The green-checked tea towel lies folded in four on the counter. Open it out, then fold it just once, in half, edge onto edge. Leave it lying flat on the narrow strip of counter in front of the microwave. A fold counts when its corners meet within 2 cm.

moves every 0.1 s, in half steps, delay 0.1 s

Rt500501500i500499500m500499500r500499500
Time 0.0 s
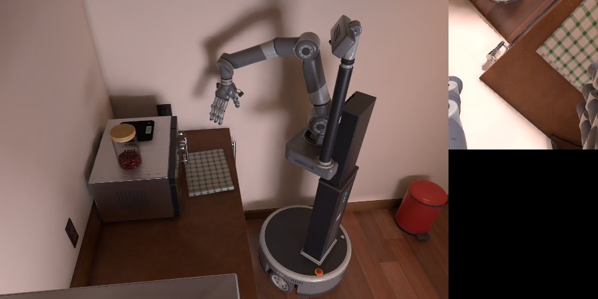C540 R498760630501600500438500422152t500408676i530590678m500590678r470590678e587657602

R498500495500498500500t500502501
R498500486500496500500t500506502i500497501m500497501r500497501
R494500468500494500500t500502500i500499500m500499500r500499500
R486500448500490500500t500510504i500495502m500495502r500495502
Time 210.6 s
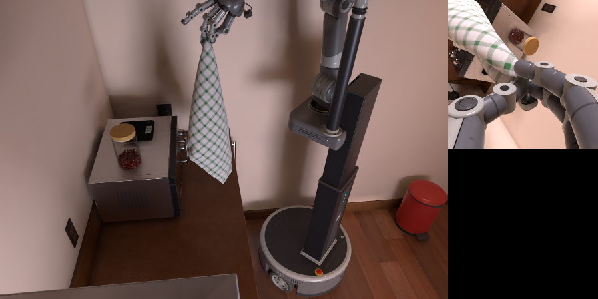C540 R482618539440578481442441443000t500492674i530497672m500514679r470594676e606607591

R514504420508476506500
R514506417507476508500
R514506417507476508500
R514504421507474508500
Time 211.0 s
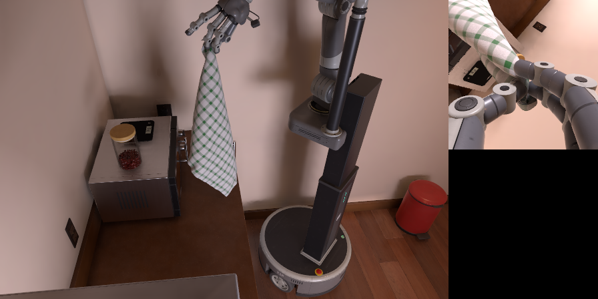C540 R486620519441576474459443429000t500492674i530497672m500514679r470594676e604607588

R513504423506474510500
R511504427506476510500
R513506428506478510500
R508504432505478512500
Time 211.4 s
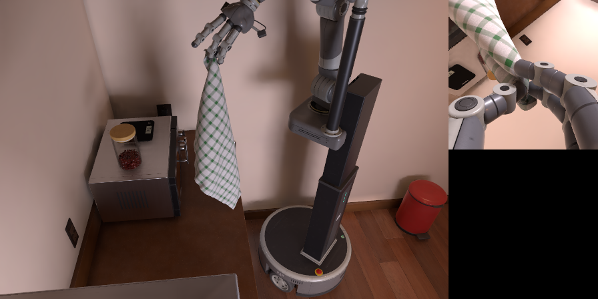C540 R489621501441574467477445419000t500492674i530497672m500514679r470594676e600608584

R506502436503478511500e491506478
R503502443504480509500
R502504445505480512500
R501504446505480512500
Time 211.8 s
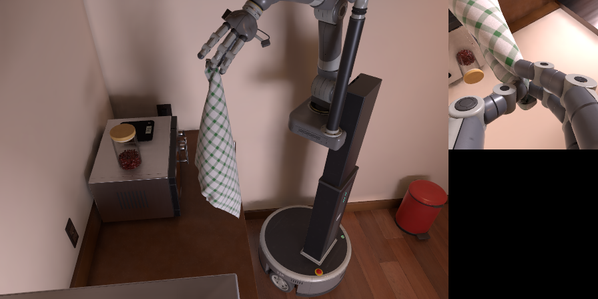C540 R490622487442571461494448415000t500492674i530497672m500514679r470594676e598610579

R501504446505480512500
R497504449504480513500
R497504449505480516500
R497504449506480514500
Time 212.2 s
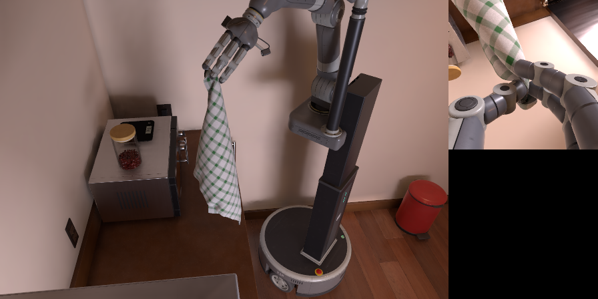C540 R490623474442568455512453413000t500492674i530497672m500514679r470594676e594611575

R495502448506478514500
R493502449505480516500
R490504450504480518500
R492506451504480518500
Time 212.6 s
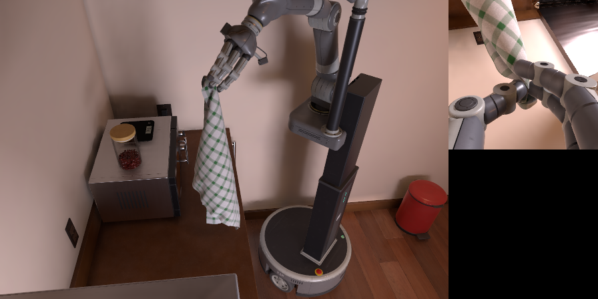C540 R489624463442564450531460414000t500492674i530497672m500514679r470594676e590613570

R492504451505482516500
R489504452505482516500
R486504452504482518500
R486506452502484517500
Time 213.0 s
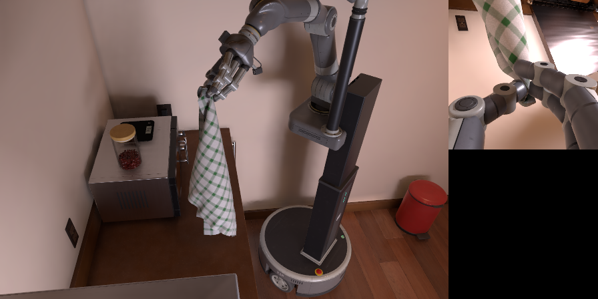C540 R487625452442559444548469418000t500493674i530497672m500514679r470594676e586616565

R488504453502486517500
R492504455502486517500
R491504457502486517500
R491504461501486516500m500480492
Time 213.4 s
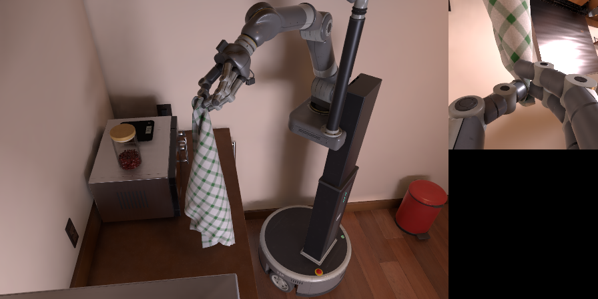C540 R484627442441554440559477422000t500493674i530497672m500514679r470594676e581620560

R490502463501488516500
R491502466501490516500
R491500466499490515500
R488500462499490515500
